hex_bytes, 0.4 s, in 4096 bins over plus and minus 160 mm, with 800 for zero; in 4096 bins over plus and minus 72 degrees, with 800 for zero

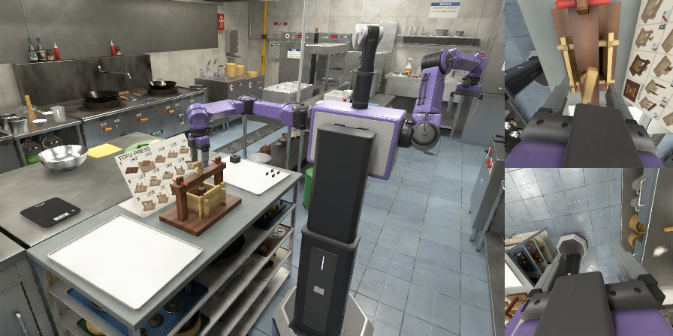R 989 347 1451, 0 100 0, 86 0 -52, 94. L -218 548 1253, 0 100 0, -69 0 73, 70. Base. Camera 805, 1 42 91, 100 -2 0

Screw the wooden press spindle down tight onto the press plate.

80080080080080080000080280380480080080052B800800800
